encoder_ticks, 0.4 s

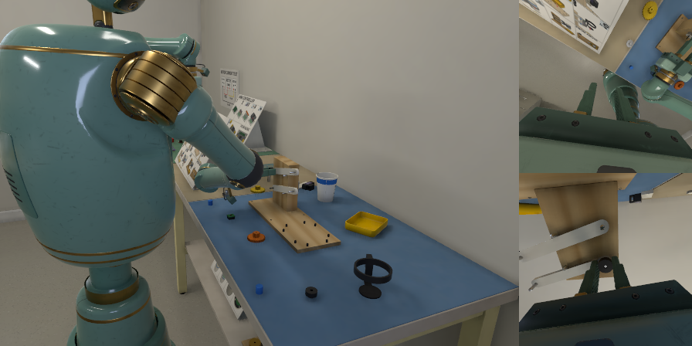R joints 55 -7 -100 65 9 -121 -39, 541 25 126, 96 -29 0, 29 95 -15, 23. L joints 123 61 -111 118 139 -108 89, 393 286 300, 0 0 -100, 0 -100 0, 32. Torso joints 412. Base. Camera -234 -840 486, 61 73 -30, 77 -64 2
2668,1971,915,2793,2148,670,1608,23,3453,2747,791,3392,3631,824,3055,32,412,0,0,2048

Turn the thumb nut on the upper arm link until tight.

2594,1981,1029,2801,1989,738,2089,17,3453,2746,791,3391,3631,823,3056,32,412,0,0,2048
